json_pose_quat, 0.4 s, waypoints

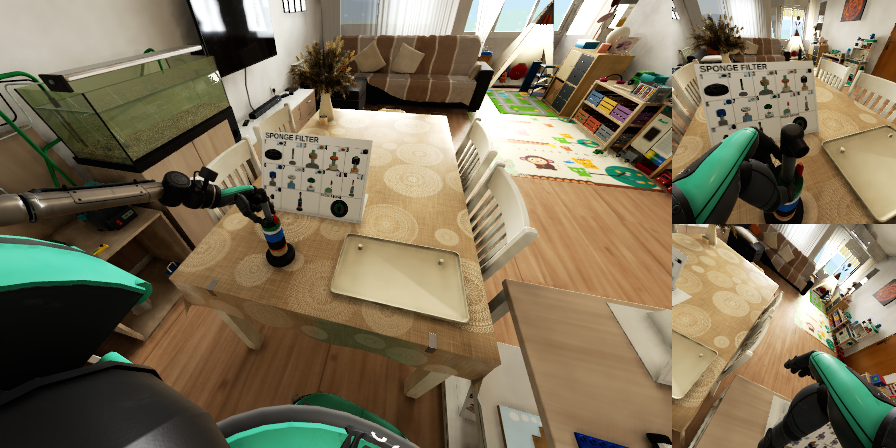R 445 -352 475, 0 0 -100, 100 0 0, 96, tips 15 -12 123, 21 106 124, 4 106 125, -13 107 122, -28 104 102. L 449 400 185, 8 -61 -79, -99 -12 -1, 16, tips 11 -26 124, 14 -70 126, 7 -43 74, -10 -40 66, -21 -39 60. Base. Head 23 42. Camera 103 33 612, 64 29 -71, 39 -92 -2
{"right": {"position": [0.445, -0.352, 0.475], "rotation": [0.001, 0.707, 0.708, 0.000], "gripper": 0.096, "thumb": [0.015, -0.012, 0.123], "index": [0.021, 0.106, 0.124], "middle": [0.004, 0.106, 0.125], "ring": [-0.013, 0.107, 0.122], "little": [-0.028, 0.104, 0.102]}, "left": {"position": [0.449, 0.400, 0.185], "rotation": [0.213, 0.708, -0.627, 0.247], "gripper": 0.016, "thumb": [0.011, -0.026, 0.124], "index": [0.014, -0.070, 0.126], "middle": [0.007, -0.043, 0.074], "ring": [-0.010, -0.040, 0.066], "little": [-0.021, -0.039, 0.060]}, "base": [0.000, 0.000, 0.000], "head": [0.401, 0.733]}

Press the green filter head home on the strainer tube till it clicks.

{"right": {"position": [0.444, -0.352, 0.476]}, "left": {"position": [0.449, 0.400, 0.192], "rotation": [0.213, 0.707, -0.627, 0.247], "gripper": 0.017, "thumb": [0.014, -0.024, 0.124], "index": [0.015, -0.070, 0.125]}, "head": [0.400, 0.733]}
